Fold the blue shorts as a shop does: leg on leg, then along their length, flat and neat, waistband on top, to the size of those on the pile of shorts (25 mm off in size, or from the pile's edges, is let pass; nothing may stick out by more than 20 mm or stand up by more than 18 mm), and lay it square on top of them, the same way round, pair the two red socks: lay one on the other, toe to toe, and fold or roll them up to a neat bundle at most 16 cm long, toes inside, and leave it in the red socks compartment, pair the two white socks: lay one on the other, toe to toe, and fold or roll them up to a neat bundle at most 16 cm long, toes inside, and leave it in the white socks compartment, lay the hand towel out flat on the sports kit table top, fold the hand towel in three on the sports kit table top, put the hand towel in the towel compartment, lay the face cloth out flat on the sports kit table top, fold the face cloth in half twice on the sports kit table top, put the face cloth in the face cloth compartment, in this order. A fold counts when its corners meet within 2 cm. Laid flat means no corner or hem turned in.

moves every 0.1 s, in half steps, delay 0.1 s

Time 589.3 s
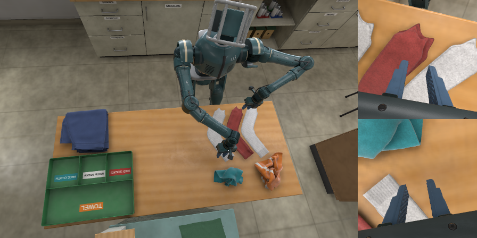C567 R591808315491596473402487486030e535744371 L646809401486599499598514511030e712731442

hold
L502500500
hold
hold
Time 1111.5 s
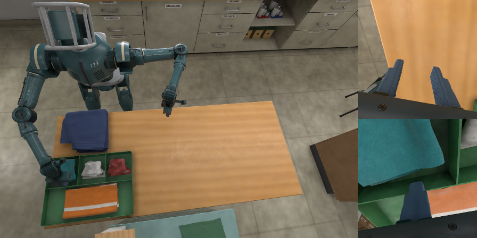C567 R359820270503596472599500512000e322748350 L507789379500600499477499403044e522735454

R500516500
hold
hold
R500500500
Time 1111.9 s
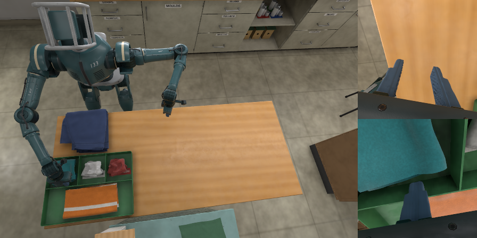C567 R359823270503596472599500512000e323750350 L507789379500600499477499403044e522735454

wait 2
R500504500
R498508500
R500512500
R500512498
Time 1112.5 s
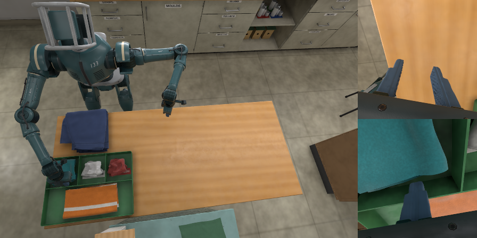C567 R358824270503596472599500512000e323750350 L507789379500600499477499403044e522735454

R500512498
R500510500
R500510500
R498510498
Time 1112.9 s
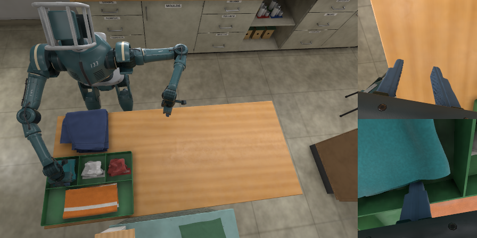C567 R359826270503596472599500512000e325752350 L507789379500600499477499403044e522735454

R500510498
R500506498
R500504500
hold
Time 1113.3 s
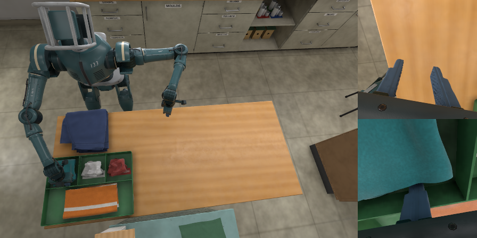C567 R358828269503596472599500512000e326753350 L507789380500600499477499403044e522735454

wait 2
R498500500
R496500502500502500500
R492500503
R490498503
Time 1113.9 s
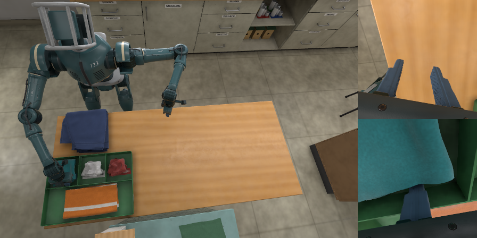C567 R358828270503596472599500512000e326753350 L507789379500600499477499403044e522735454

R488498503
R490500503
R490502503
R490500501
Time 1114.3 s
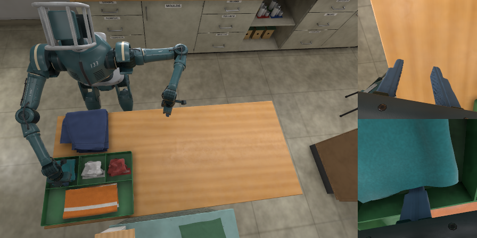C567 R356828270503596472599500511000e323752350 L507789379500600499477499403044e522735454

R488500501
R488500503
R486502502
R486502500
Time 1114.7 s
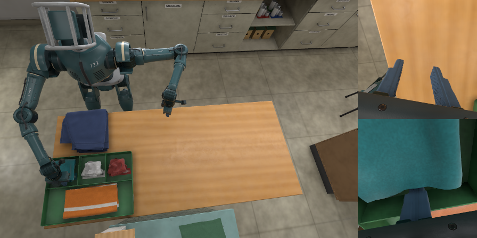C567 R353828271503596472599500511000e320752351 L507789379500600499477499403044e522735454

R488502501
R490500501
R488500503
R488500503
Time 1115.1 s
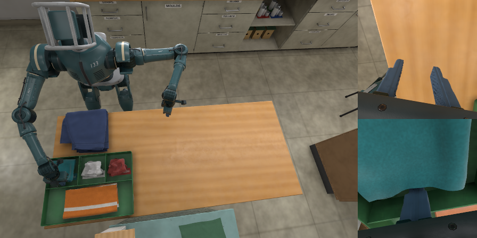C567 R351828271503596472599500511000e318752351 L507789379500600499477499403044e522735454

R488500501
R490500501
R492500501
R494500501
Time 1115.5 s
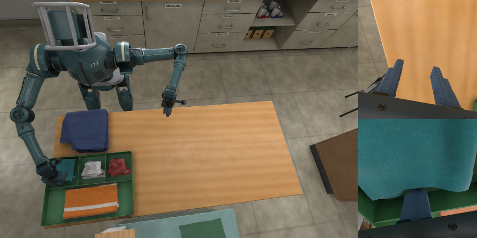C567 R348828271503596472599500511000e316752351 L507789379500600499477499403044e522735454

hold
hold
hold
R499496492
R498494486
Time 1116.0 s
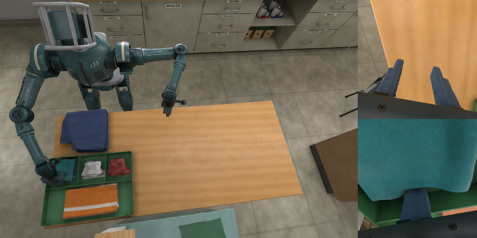C567 R348828271503596472599500511000e315752352 L507789379500600499477499403044e522735454

R499490488500498500500
R501484494
R500476496
R498470498
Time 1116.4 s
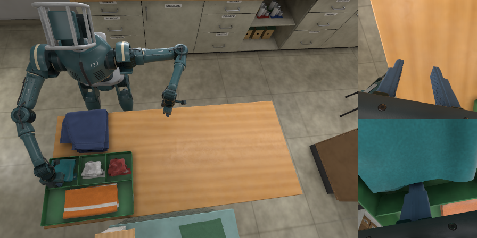C567 R347827269503596472599500512000e317751351 L507789379500600499477499403044e522735454

R498470498
R498472500
R498474500502500500500
R496478504
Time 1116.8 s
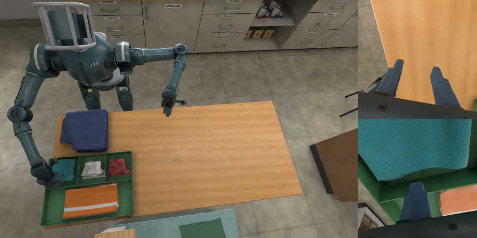C567 R347820269503596472599500512000e315748351 L507789379500600499477499403044e522735454

R491482509504500500500
R488482515506500501500
R488482517
R490486517504500500500
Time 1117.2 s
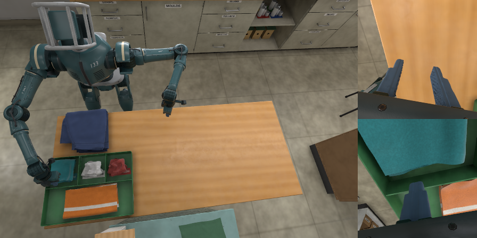C567 R345815270503597475599501512000e312746351 L507789379500600499477499403044e522735454

R490490515
R493492511502500500500
R495496505502500500500
R498498502
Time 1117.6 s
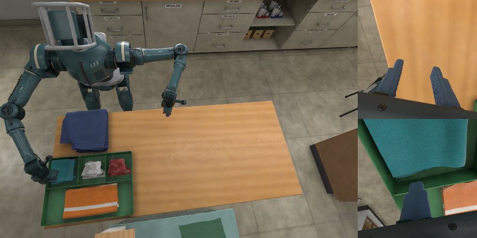C567 R344813274502597477599501512000e308744352 L507789379500600499477499403044e522735454

hold
hold
R500500498
R503502492498500500500
R505504491
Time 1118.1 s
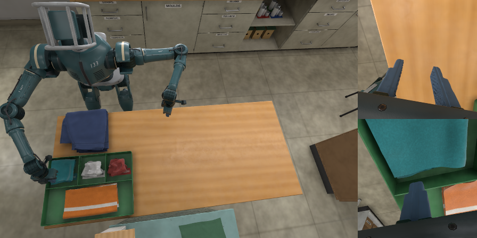C567 R343813274502597477599501512000e308744352 L507789380500600499477499403044e522735454

R505504489498500500500
R503504488
R505504489496500500500
R505504491
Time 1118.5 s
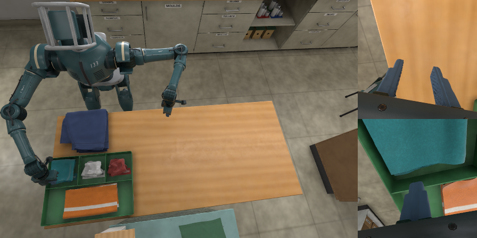C567 R344813271502597476599501512000e311745351 L507789379500600499477499403044e522735454

R505506491496500500500
R503508492
R503510494496500500500
R502510496
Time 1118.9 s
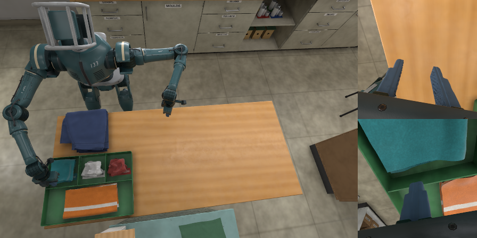C567 R345815269503596474599501512000e313745351 L507789379500600499477499403044e522735454

R500510496
R500510498
R500512498
R502512500
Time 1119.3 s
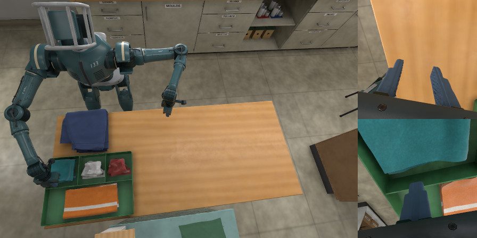C567 R345817269503596472599500512000e313747351 L507789379500600499477499403044e522735454

R502512500
R500514500
R500514500
R500512500
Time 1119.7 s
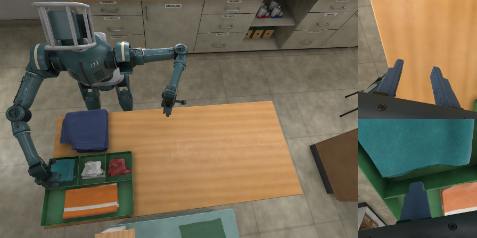C567 R346820269503596472599501512000e314748351 L507789379500600499477499403044e522735454

R498512498
R498512498
R500510500
R502510500
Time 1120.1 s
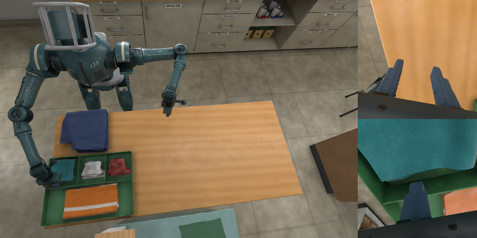C567 R345822268503596472599501512000e316750351 L507789379500600499477499403044e522735454

R502512500
R500514500
R500512498
R498512498
